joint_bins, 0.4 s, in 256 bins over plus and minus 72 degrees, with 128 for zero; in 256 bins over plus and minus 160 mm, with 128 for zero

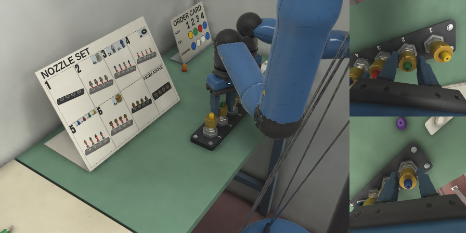R joints -17 -15 112 0 -97 -132, 329 -138 65, 0 0 -100, -51 -86 0, 42. L joints -42 -3 102 0 -98 13, 328 -8 66, 0 0 -100, 49 87 0, 42. Torso joints 831. Base. Camera -109 891 812, 44 -65 -62, -82 -57 1

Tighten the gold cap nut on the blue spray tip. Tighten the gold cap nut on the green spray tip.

128 128 128 128 128 74 114 128 128 128 128 128 182 115 128 128 128 128
